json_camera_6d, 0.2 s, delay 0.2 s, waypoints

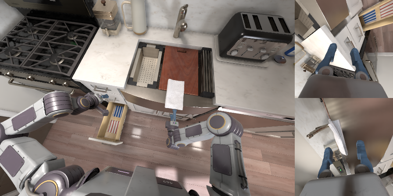R 169 105 645, 15 -81 57, -4 57 82, 61. L -255 5 563, 10 -14 98, -81 57 16, 35. Base. Camera 1514, 0 -36 -93
{"right": {"position": [0.169, 0.105, 0.645], "rotation": [0.988, 0.146, -0.056, -0.039, 0.574, 0.818], "gripper": 0.061}, "left": {"position": [-0.255, 0.005, 0.563], "rotation": [0.582, 0.811, 0.063, -0.808, 0.567, 0.161], "gripper": 0.035}, "base": [0.000, 0.000, 0.000]}

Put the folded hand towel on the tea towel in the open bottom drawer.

{"right": {"position": [0.177, 0.071, 0.658], "rotation": [0.987, 0.148, -0.056, -0.040, 0.576, 0.817], "gripper": 0.058}, "left": {"position": [-0.255, 0.005, 0.563], "rotation": [0.585, 0.809, 0.065, -0.806, 0.569, 0.164], "gripper": 0.035}, "base": [0.000, -0.001, 0.000]}
